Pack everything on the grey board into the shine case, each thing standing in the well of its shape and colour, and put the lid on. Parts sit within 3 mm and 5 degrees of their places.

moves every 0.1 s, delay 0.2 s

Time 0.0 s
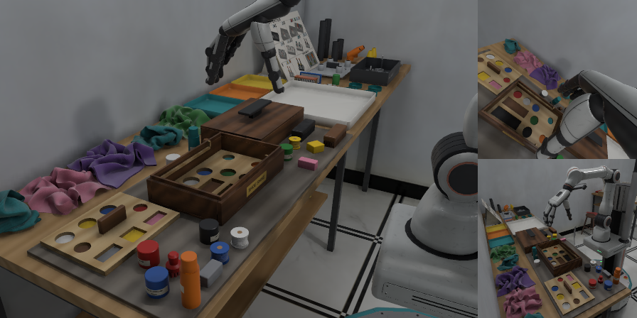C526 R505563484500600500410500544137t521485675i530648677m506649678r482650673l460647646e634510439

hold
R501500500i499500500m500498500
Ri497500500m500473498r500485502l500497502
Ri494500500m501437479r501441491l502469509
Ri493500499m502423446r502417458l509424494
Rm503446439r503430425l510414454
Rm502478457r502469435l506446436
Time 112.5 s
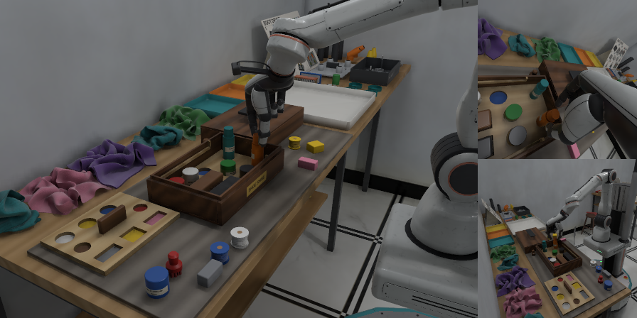C526 R516604504501600498476502597026t522534676i521600678m509561604r486557594l470555585e622508444

R501496500
R501491500
R500485500
R500480499
R497476493
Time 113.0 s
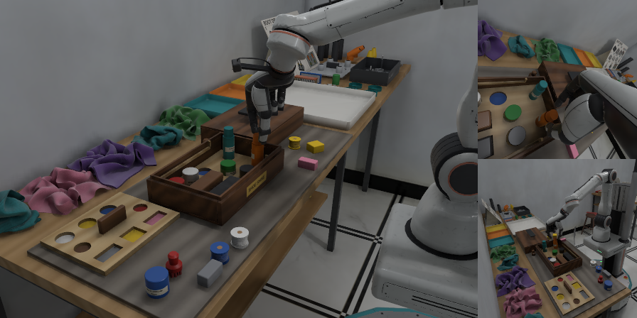C526 R516600503500600498476502597026t522534676i521600678m509561605r486557594l470555585e623508443

R494477484499499501500
R489486472499498502500
R485496463499498502500
R483502457499498502500
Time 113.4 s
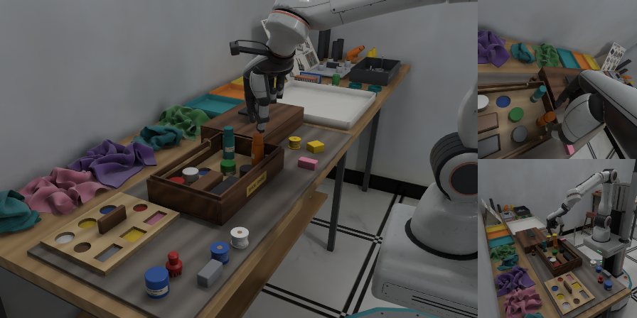C526 R512592495498600498474502597026t522534676i521600678m509561605r486557594l470555585e625508443

R483503456499498503500
R484502457499497503500
R483503457498497503500
R483503457498497503500
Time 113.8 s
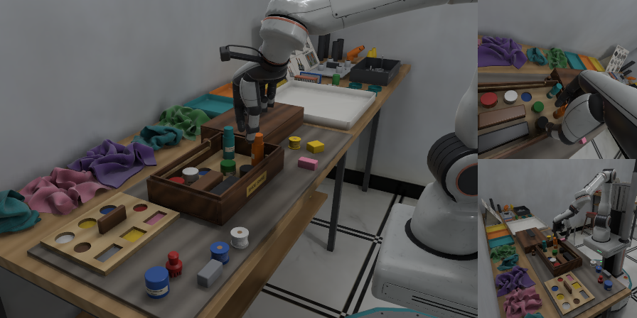C526 R505592478495600498472500596026t522534676i521600678m509561605r486557594l470555585e623508445

R483503457498497503500t500497500i500502500
R483502457498497503500
R483502458497498502500i500502500
R483502458497498503500
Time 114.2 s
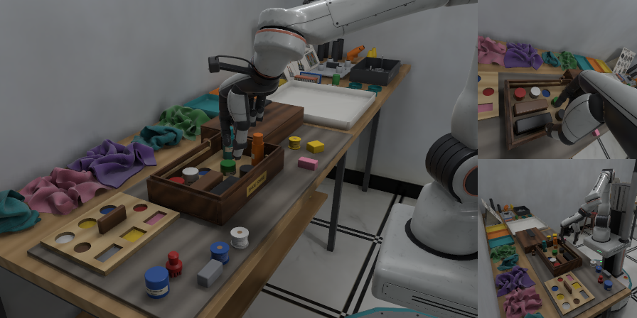C526 R497594457490599497468500595029t521531676i522601678m509561605r486557594l470555585e618508445

R484503458498497503500
R484502458498497503500
R483501458498497503500
R483501458498497503500
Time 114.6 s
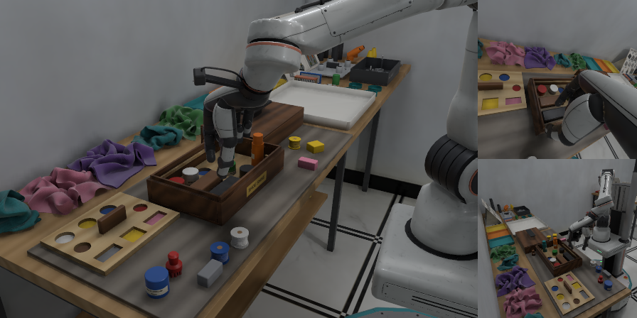C526 R490595440487599495465500594030t521531676i522602678m509562605r486557594l470555585e610508442

R484502458498497503500
R484503458498498503500
R484502458498498503500
R484502458498497503500
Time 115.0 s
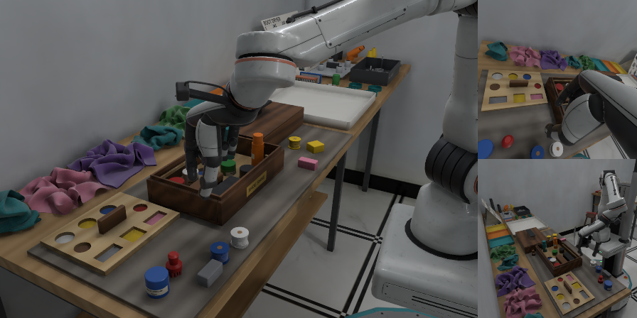C526 R481596419483598493462500592030t521531676i522602678m509562605r486557594l470555585e601510437

R484502460497497503500
R484503460497497503500
R484505459498497503500
R487513466498498503500
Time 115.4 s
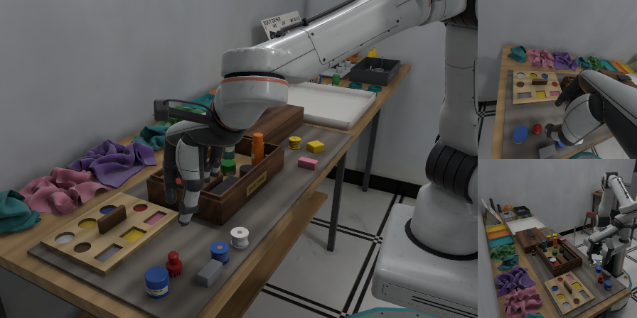C526 R474597401480597490458500591030t521531676i522602678m509562605r486557594l470555585e592513430

R491522476498498503500
R495528488
R499530497
R501528501
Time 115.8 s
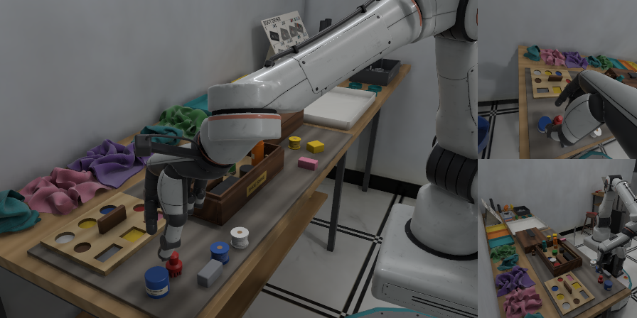C526 R470606391477597489456500590030t522531676i522602678m509562605r486557594l470555585e586517424

R501522501
R501517501
R501513501
R501510501
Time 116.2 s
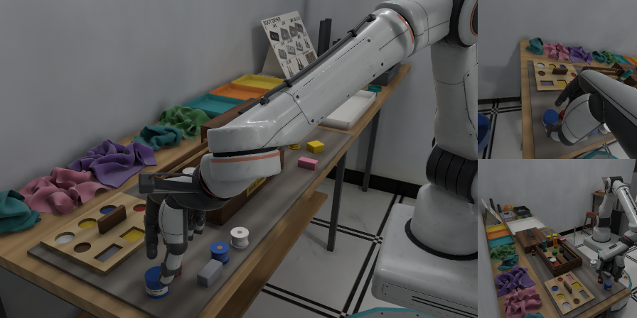C526 R470616391477597488456500590030t521531676i522602678m509562605r486557594l470555585e584518422

R501507501
R501504501
hold
hold
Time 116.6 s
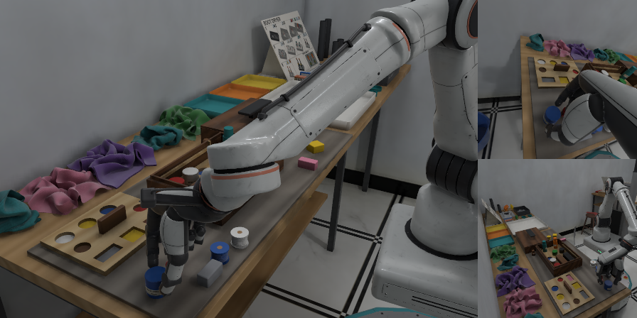C526 R470620391477597488456500590030t521531676i522602678m509562605r486557594l470555585e583519422

hold
R501498501t500502500i500498500
R501497502t500506499i500494499m500500498r500500498l501500498
Rt500505500i500495500m500500501r500500501l501500500
Ri500495500r500500501
Rt500502501i500496501r500500501l500500501
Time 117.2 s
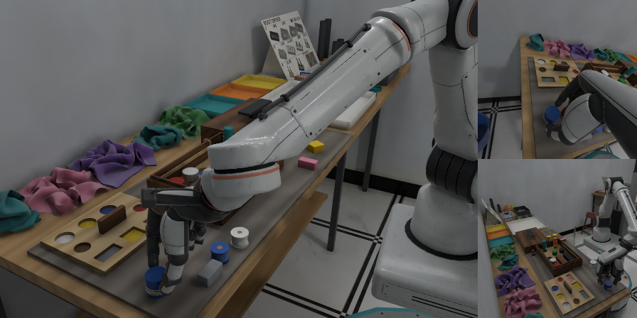C526 R470620391477597488456500590025t522534676i522599678m509561604r486557593l470555584e583518422

Rt500503500i500495500
Rt500499500i500494500
Rt500501500i500497499
Rt500505499i500494498m500500498r500500498l500500499
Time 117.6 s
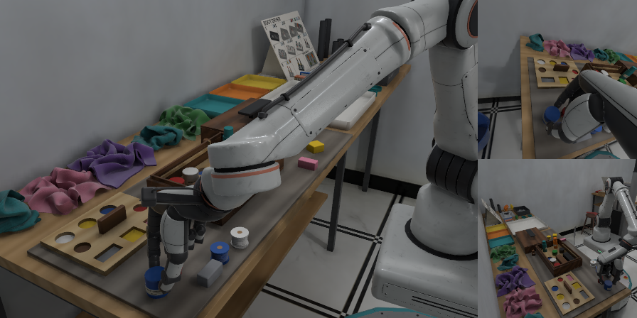C526 R470620391477597488456500590021t522535677i522593679m509561606r486557594l470555585e583518422

Rt501511498i501492498m500500495r500500496l501500496
Rt501512498i501491498r500500496
Rm500500495r500500496l501501496
R500498501i501490498m500500495r500500496l501501496
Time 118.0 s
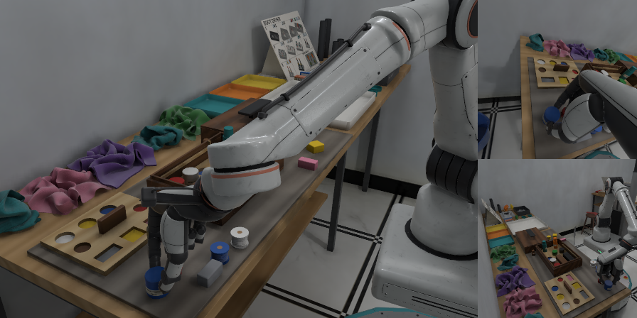C526 R470620391477597488456500590019t522537677i522593678m509562601r486557590l470555581e583518422

R500495501t500510498r500500496
R501491501m500500496r500501496l500501497
R501484500m500500496r500501496l500501497
R501478500
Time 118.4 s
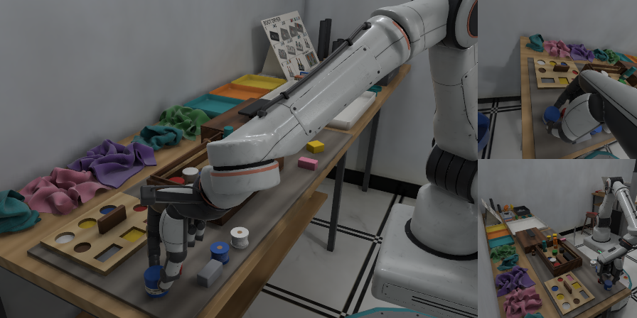C526 R470617392477597488456500590019t522537677i522593678m510562596r486557585l470557577e583518422

R501471500m500500496r500501496l500501497
R502467502
R502462509500501500500m500501497r499502498l500501498
R503465518500503500500
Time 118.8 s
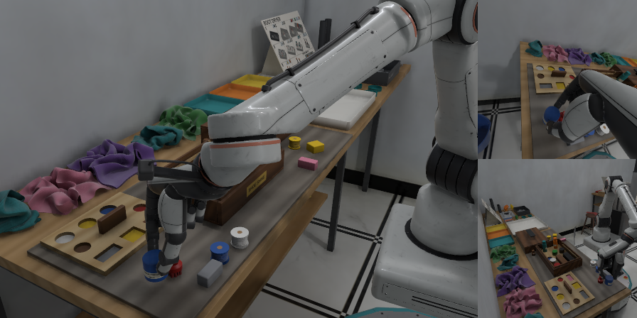C526 R470604392477597488456500590019t522537677i521593678m510562591r486558581l470558573e586516424

R504475530500505500500m499502498r499502499l500501499
R506489539500506500500
R506496545500507500500
R506498545500507500500
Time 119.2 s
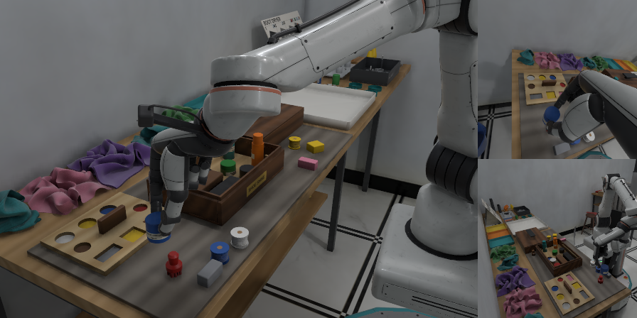C526 R471596403476597490462501593020t522538677i521593678m509564589r486560580l469559573e591513430

R506499544500507499500
R506499545501507499500
R507499546501508500500
R507499546501508500500
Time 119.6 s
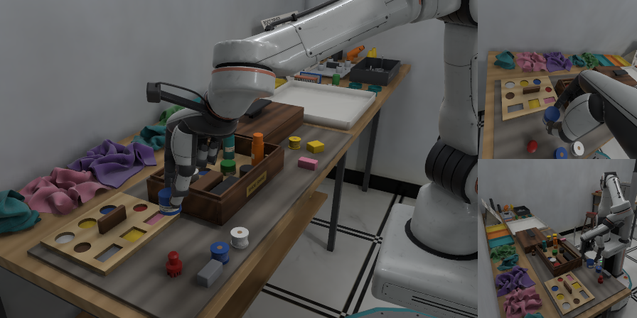C526 R474596423476597491472502596020t522538677i521593678m509564589r486560580l469559572e596511436

R507499546501507500500
R507499546501507500500
R507499545501508500500
R507499544501508500500
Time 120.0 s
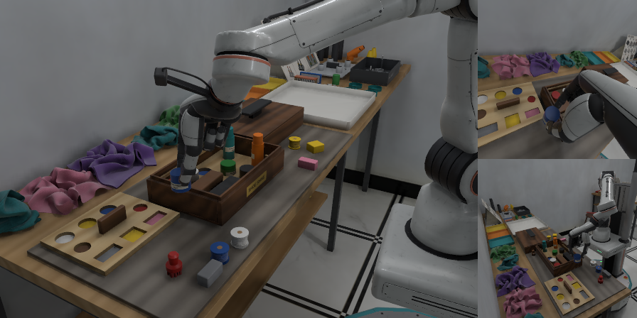C526 R476596443475597494482502598020t522538677i521593678m509564589r486560580l469559572e600510440

R506499544501507500500
R506498544501507500500
R507499545500508500500
R507500545500508500500
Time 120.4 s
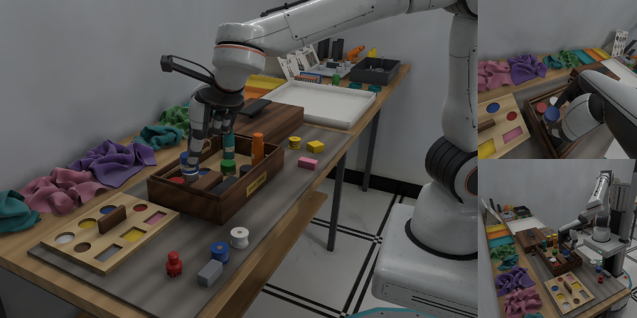C526 R479596462475597496493502600020t522538677i521593678m509564589r486560580l469559572e601510443

R507500545501507500500
R506500544501507500500
R506503540501507500500
R505507535501506500500
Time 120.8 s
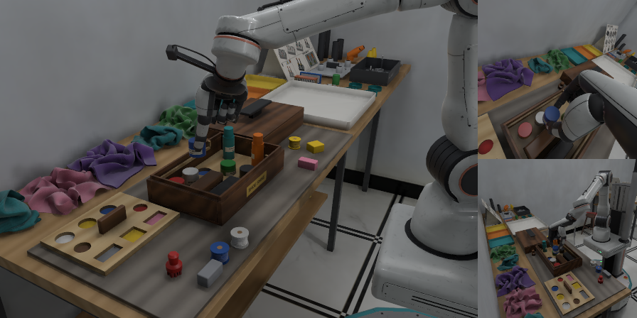C526 R482596484475597499505503600020t522538677i521593678m509564589r486560580l469559572e601510445

R504514523501504500500
R502519511
R501522503
R501521501
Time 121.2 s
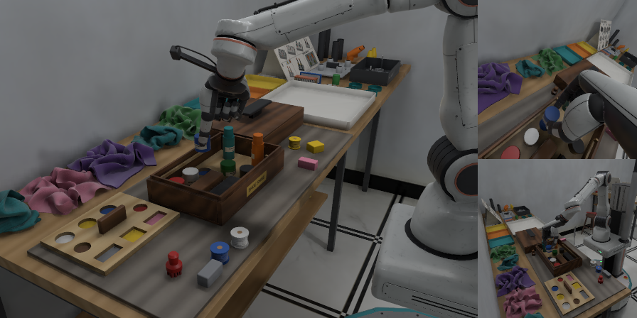C526 R483602492475597500509503600020t522538677i521593678m509564589r486560580l469559572e598510447

R502520500
R502518499
R501514500
R501509500
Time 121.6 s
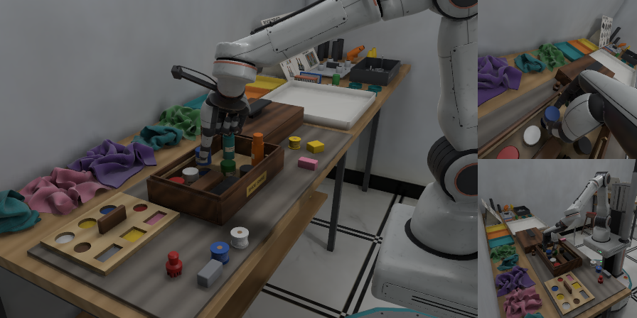C526 R483611492475597500509502600020t522538677i521593678m509564589r486560580l469559572e595511447

R501503500
hold
hold
hold
